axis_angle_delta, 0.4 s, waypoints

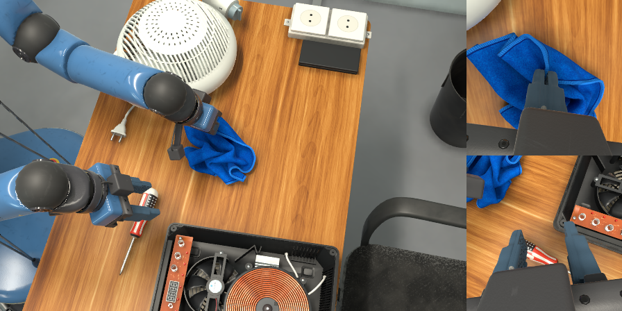R 570 -126 167, 50 30 -81, 52 -85 0, 44. L 635 99 61, 27 26 -93, 94 -27 19, 2. Camera 809 -438 1108, -10 41 -90, 98 20 -1

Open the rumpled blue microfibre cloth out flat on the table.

right position: -0.1 3.7 -1.9; rotation: 0.35 -0.66 -0.66 3.9
left position: 2.8 -1.2 14.9; rotation: -0.52 -0.85 -0.05 14.8; gripper: 0.0
